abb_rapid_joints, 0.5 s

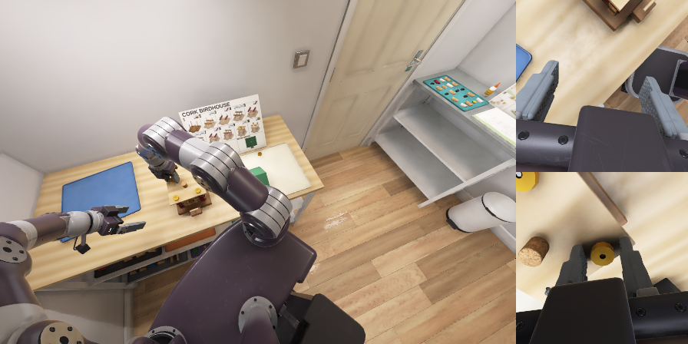R joints -5 57 22 59 0 42 -114, 563 -145 133, 0 0 -100, 88 48 0, 40. L joints -3 29 45 71 45 43 -121, 491 62 209, 2 -48 -88, -100 -4 0, 94. Torso joints 881. Base. Head -52 59. Camera -14 -54 891, 32 -41 -85, -79 -61 0
T_ROB_R: MoveAbsJ [-4.8,57.0,22.2,58.9,0.4,41.8,-114.3], vmax, fine, tool0;
T_ROB_R: g_MoveTo 39.7;
T_ROB_L: MoveAbsJ [-2.8,28.7,44.7,70.8,44.7,42.6,-120.6], vmax, fine, tool0;
T_ROB_L: g_MoveTo 93.8;
Set_torso [880.6];
Set_base [0.0,0.0,0.0];
Set_head [-52.4,58.5];

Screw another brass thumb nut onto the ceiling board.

T_ROB_R: MoveAbsJ [-4.9,57.1,22.2,58.8,-0.1,41.8,-143.3], vmax, fine, tool0;
